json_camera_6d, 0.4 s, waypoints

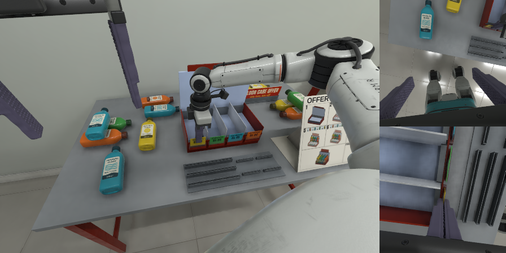R 36 52 615, 0 73 68, 17 67 -72, 1. L -151 -23 225, 0 73 68, 87 -34 37, 128. Base. Head -30 43. Camera 549, 0 -73 -68
{"right": {"position": [0.036, 0.052, 0.615], "rotation": [0.985, -0.117, 0.124, 0.171, 0.673, -0.720], "gripper": 0.001}, "left": {"position": [-0.151, -0.023, 0.225], "rotation": [-0.501, -0.592, 0.632, 0.866, -0.342, 0.366], "gripper": 0.128}, "base": [0.000, 0.000, 0.000], "head": [-0.524, 0.752]}

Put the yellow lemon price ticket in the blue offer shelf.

{"right": {"position": [0.036, 0.056, 0.619], "rotation": [0.985, -0.117, 0.125, 0.171, 0.673, -0.720], "gripper": 0.000}, "left": {"position": [-0.151, -0.023, 0.225], "rotation": [-0.501, -0.592, 0.632, 0.866, -0.342, 0.366], "gripper": 0.128}, "base": [0.000, 0.000, 0.000], "head": [-0.525, 0.752]}
